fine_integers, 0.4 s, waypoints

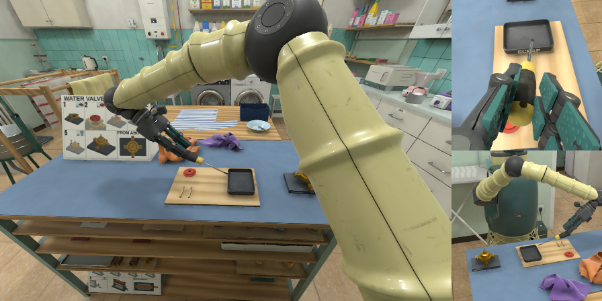R 622 206 161, 1 -72 -70, -94 22 -24, 24. Camera 139 8 474, 83 7 -55, 9 -100 0
62183,20570,16126,14829,-20688,8892,2396

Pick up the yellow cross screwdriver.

59774,23758,13172,17512,-16738,8226,1581
